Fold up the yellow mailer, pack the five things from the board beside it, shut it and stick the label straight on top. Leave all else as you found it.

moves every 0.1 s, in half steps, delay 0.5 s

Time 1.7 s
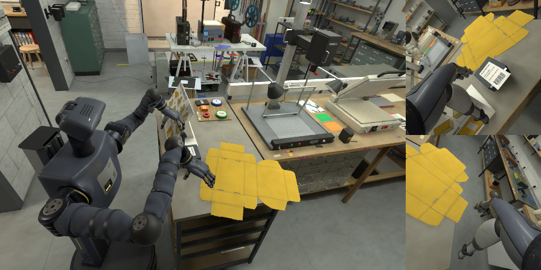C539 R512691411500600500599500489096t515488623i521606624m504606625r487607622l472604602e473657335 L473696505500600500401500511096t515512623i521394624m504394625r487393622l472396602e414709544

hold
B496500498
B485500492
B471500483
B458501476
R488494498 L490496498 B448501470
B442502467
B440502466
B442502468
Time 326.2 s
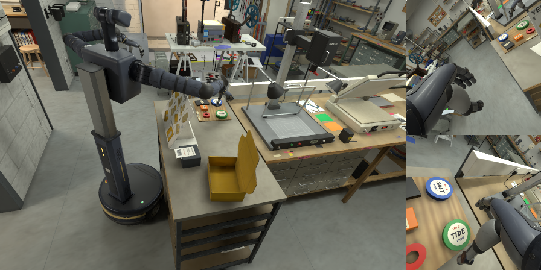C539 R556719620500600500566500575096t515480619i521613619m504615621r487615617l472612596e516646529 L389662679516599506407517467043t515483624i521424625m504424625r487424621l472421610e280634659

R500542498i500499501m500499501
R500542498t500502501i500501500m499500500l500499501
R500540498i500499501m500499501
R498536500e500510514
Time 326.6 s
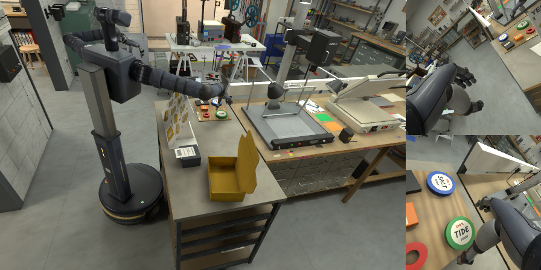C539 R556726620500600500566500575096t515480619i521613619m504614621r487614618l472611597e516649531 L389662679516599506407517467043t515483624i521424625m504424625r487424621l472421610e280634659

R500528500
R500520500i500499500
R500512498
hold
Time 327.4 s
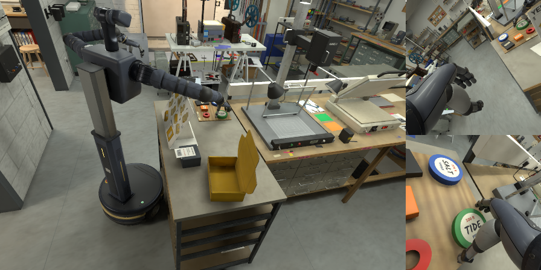C539 R556741619500600500566500575096t515482620i521612621m504613622r487613618l472610598e516654535 L389662679516599506407517467043t515483624i521424625m504424625r487424621l472421610e280634659

Rt500512503i500488504m500488502r500489503l500489507
Rt500509502i500490502r500493501
Rt500501500i500495501r500493500l500496502
Rt500520503i500488503m500493501r500495500
Rt501539501i499479504m500488501
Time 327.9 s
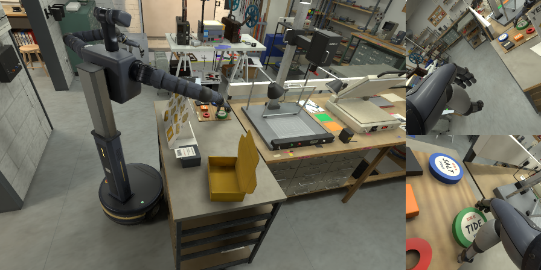C539 R556741619500600500566500575096t515488623i521607624m504605625r488606621l472604602e516654535 L389662679516599506407517467043t515483624i521424625m504424625r487424621l472421610e280634659

Rt502546499i499475503m500487500
Rt502543499i499474502m500482499r500499500l500499501
Rt502544500i499470500r500494500l500495502
Ri499472500
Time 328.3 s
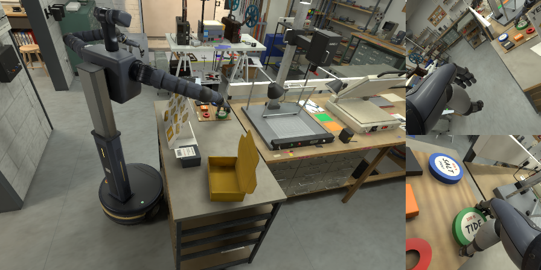C539 R556741619500600500566500575093t515492624i521600625m504600625r488597622l472597606e516654535 L389662679516599506407517467043t515483624i521424625m504424625r487424621l472421610e280634659

Rt502543500i499475500m501483499l500498501
Rt501540501i499479501m501484499r500495500
R500492500t501536502i500481501m501485499
R500478498t501534502r501496500
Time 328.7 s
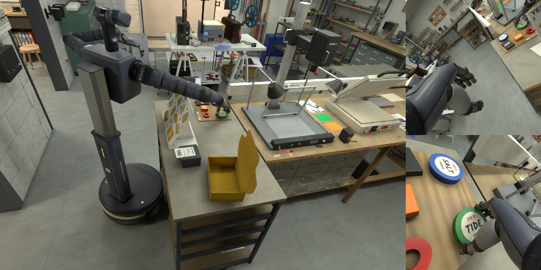C539 R556741619500600500566500575089t515495624i521599626m504599625r488596622l472596607e516654535 L389662679516599506407517467043t515483624i521424625m504424625r487424621l472421610e280634659

R500456492502502498500t500533502i500482501
R498440486500504498500i499482501
R497426476500506500500
R495418466500508500500
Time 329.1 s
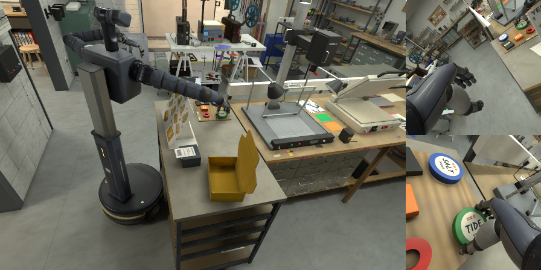C539 R556740619499600500566501576089t515494625i521597625m504599625r487594621l472592608e516654535 L389662679516599506407517467043t515483624i521424625m504424625r487424621l472421610e280634659

R491422456500510500500
R487426450500512502500
R485438442500512502500
R485448436500512500500t499533502m501486500
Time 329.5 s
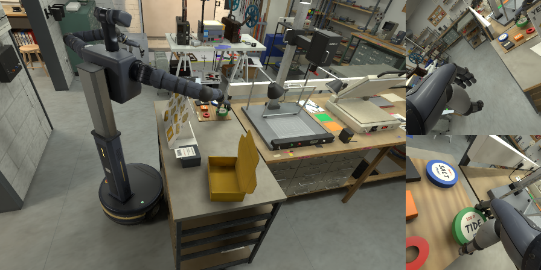C539 R556729616500600500568500574089t516494625i521597625m504599625r487594621l472592608e516649528 L389662679516599506407517467043t515483624i521424625m504424625r487424621l472421610e280634659

R482460428500512500500
R480472420500512502500
R478480414500512502500
R476484413498512500500e458468433
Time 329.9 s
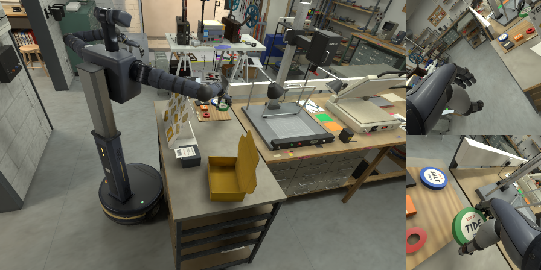C539 R554714606500600500574500568089t516494625i521597625m504599625r487594621l472592608e513641515 L389662679516599506407517467043t515483624i521424625m504424625r487424621l472421610e280634659

R476486411498510500500
R476488409500510502500
R478490408500512502500
R480490410500512500500e443470447
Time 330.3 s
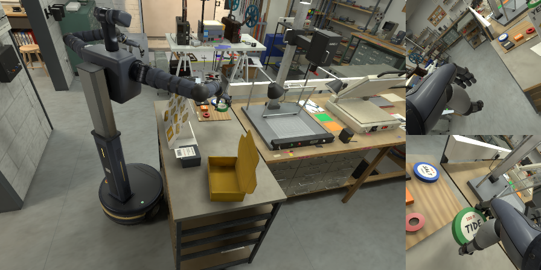C539 R550707589500600501580500561089t515494625i521597625m504599625r487594621l472592608e506633500 L389662679516599506407517467043t515483624i521424625m504424625r487424621l472421610e280634659

R482490412500512500500
R484492412500514500500
R490498410498516502500t498533502
R496500412498518502500
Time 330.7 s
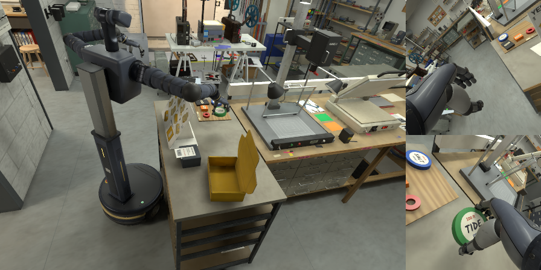C539 R545705569500600500584500554089t515494625i521597625m504599625r487594621l472592608e495625487 L389662679516599506407517467043t515483624i521424625m504424625r487424621l472421610e280634659

R500504412500520500500
R500506410500522500500e449490473
R502506408500522500500
R502508406500522500500
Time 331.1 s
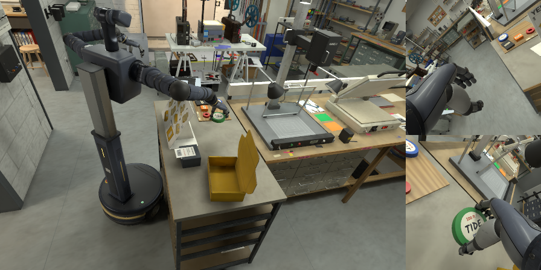C539 R542704547500600500590500543089t515494625i521597625m504599625r487594621l472592608e482619477 L389662679516599506407517467043t515483624i521424625m504424625r487424621l472421610e280634659

R504508404498522500500
R504508404498522500500
R504506406500518500500
R506506410500516500500
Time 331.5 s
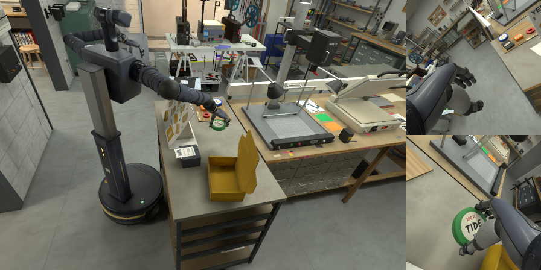C539 R542705528500600500596500528089t514494625i521597625m504599625r487594621l472592608e472616471 L389662679516599506407517467043t515483624i521424625m504424625r487424621l472421610e280634659

R508506410498514500500t501533503m501485500r501495501
R508508408498510500500
R508510408500506500500
R512508412t501539502i498480501m501484500r500496500
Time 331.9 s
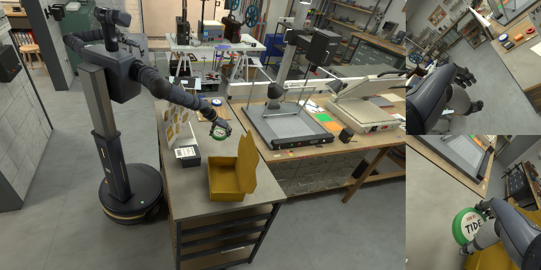C539 R543707509500600500599500515089t514494625i521597625m504599625r487594621l472592608e464612469 L389662679516599506407517467043t515483624i521424625m504424625r487424621l472421610e280634659

R516504412t501543501i498478501m500483499
R514502410t501545500i499477501e586464568
R512504412i499476501m501482499r501495500
R510504410t500543500
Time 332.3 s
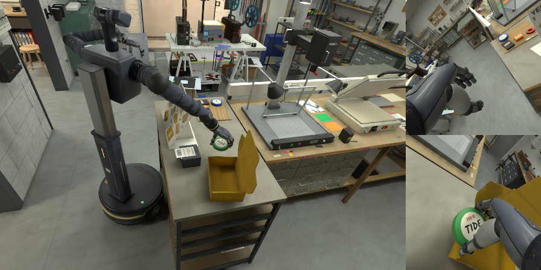C539 R544709489500600500600500507090t515493625i521597625m504599625r488594622l472592608e465606471 L389662679516599506407517467043t515483624i521424625m504424625r487424621l472421610e280634659

R510506408t500542500
R510512414
R510520426t499540501i499477501
R509524436
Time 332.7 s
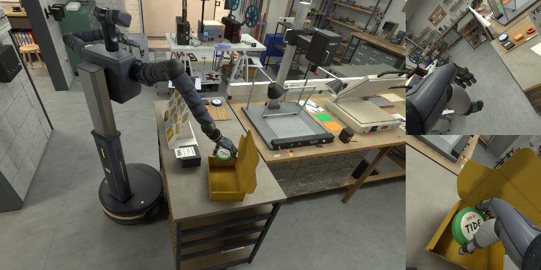C539 R548711470500600500600500507089t515495625i521598625m504599625r487594622l472592608e481599484 L389662679516599506407517467043t515483624i521424625m504424625r487424621l472421610e280634659

R509524448498502498500
R507520462
R503512476
R500504490
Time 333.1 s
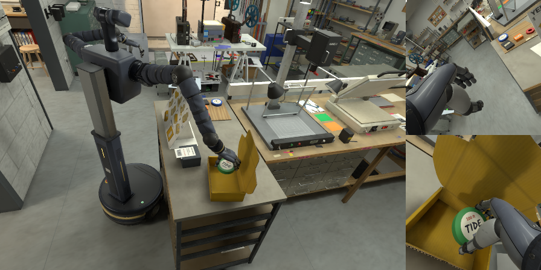C539 R550715450500600501600500507089t515495625i521597625m504599625r487594622l472592608e489609486 L389662679516599506407517467043t515483624i521424625m504424625r487424621l472421610e280634659

hold
hold
hold
R500506498e486506486
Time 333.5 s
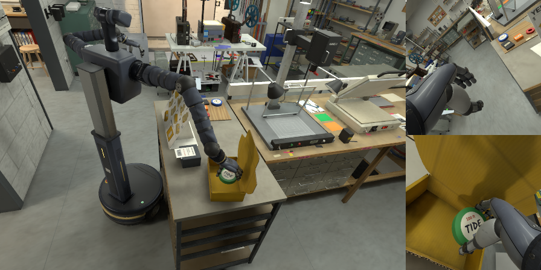C539 R552718443500600500600500506089t515494625i521597625m504599625r487594622l472592608e492618485 L389662679516599506407517467043t515483624i521424625m504424625r487424621l472421610e280634659

R500516498e471514471
R498526500e455524457
R498534498500502500500e449538451
R500538498e453548457
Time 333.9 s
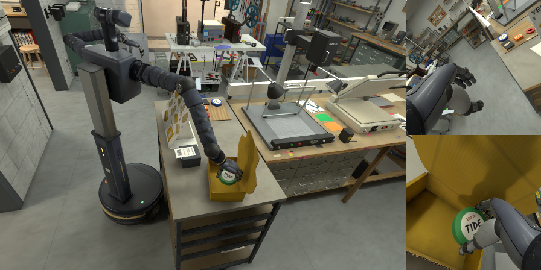C539 R552719443500600500600500506089t515494625i521597625m504599625r487594622l472592608e492619485 L389662679516599506407517467043t515483624i521424625m504424625r487424621l472421610e280634659

R500538500t499539501r501494501e461548469
R498538502e467550475
R500538500e470554481 Le500500502
R500536498r501496500e474556487
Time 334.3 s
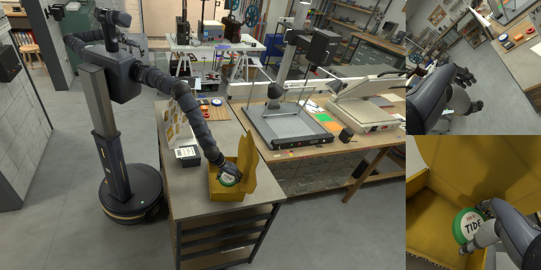C539 R552725442500600500600500506089t515494625i521597625m504599625r487594622l472592608e483624477 L389662679516599506407517467043t515483624i521424625m504424625r487424621l472421610e280635659

R498536500
R498528500
R498520502
R498512500
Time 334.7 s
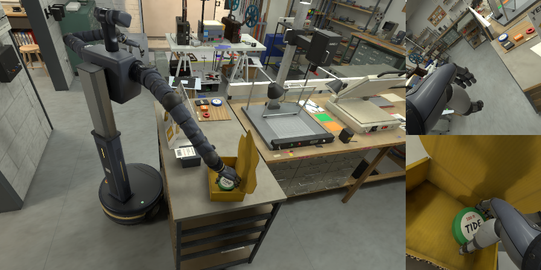C539 R552735442500600500600500505089t515494625i521597625m504599625r487594622l472592608e476636471 L389662679516599506407517467043t515483624i521424625m504424625r487424621l472421610e280634659

R498508498
R500504498
R500502500
hold
